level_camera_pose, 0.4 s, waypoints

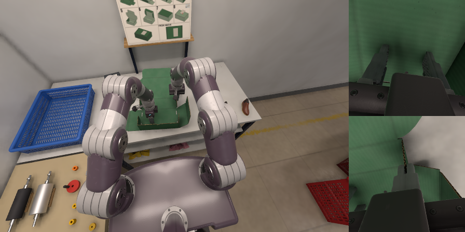R 15 661 570, 0 99 10, 100 -1 7, 3. L -150 735 460, 0 100 0, 6 0 -100, 59. Base. Head -11 57. Camera 750, 0 84 54, 100 0 0
R504665392500599510600499507003 L462684365500600500506500400059 B500500500 E500500

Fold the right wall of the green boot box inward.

R505665387500600510600499507003 L462687365499600499506499400060
